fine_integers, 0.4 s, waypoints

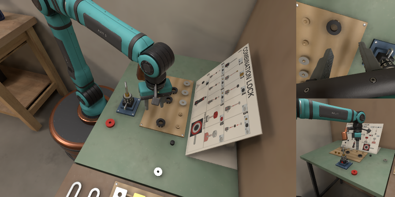R 456 -366 115, 0 1 -100, -99 -15 0, 50. Camera 406 -769 655, 4 63 -78, 100 -6 0
45564,-36581,11460,-23818,20445,92,5009

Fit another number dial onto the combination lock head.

48548,-38895,3870,-24106,20150,-9,5009
